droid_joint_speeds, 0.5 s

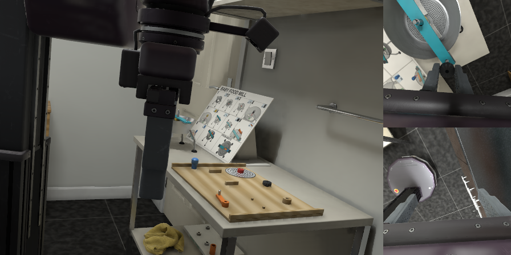R joints 30 129 -57 144 -52 5 117, 212 -402 250, 0 0 -100, 0 -100 0, 110. L joints 65 95 -95 48 -68 21 123, 209 765 178, 0 -1 -100, -97 25 -1, 26. Torso joints 829. Base. Camera 222 -759 360, 6 98 -18, 99 -3 13

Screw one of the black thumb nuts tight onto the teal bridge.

[0.00, 0.00, 0.00, 0.00, 0.00, 0.00, 0.00, 0.00, -0.04, -0.02, -0.07, 0.03, 0.11, 0.05, 0.07, 0.81, 0.000, 0.000, 0.000, 0.000]
